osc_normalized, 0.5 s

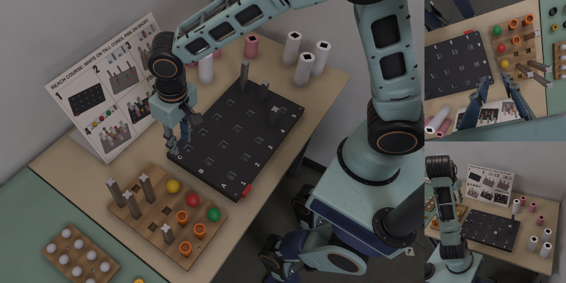R 438 232 225, 0 0 -100, -1 100 0, 36. Camera 84 574 929, 33 -46 -82, -80 -59 0

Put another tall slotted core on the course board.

[0.197, 0.596, -0.087, 0.000, 0.000, 0.000, 0.48]
